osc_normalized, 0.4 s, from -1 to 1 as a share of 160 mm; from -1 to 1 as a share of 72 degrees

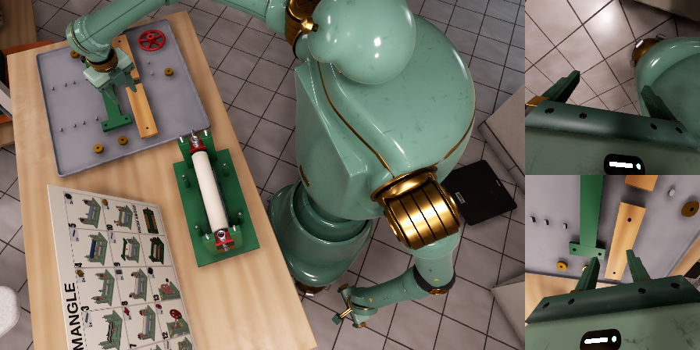R 541 -381 954, -3 2 -100, -89 -45 2, 48. L 75 343 423, 1 0 -100, 0 -100 0, 110. Base. Camera 402 331 1765, -15 -39 -91, -94 35 1

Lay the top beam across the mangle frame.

[0.263, -0.443, -0.023, -0.008, -0.009, -0.271, 0.12, 0.000, 0.000, 0.000, 0.000, 0.000, 0.000, -1.00, 0.000, 0.000, 0.000]
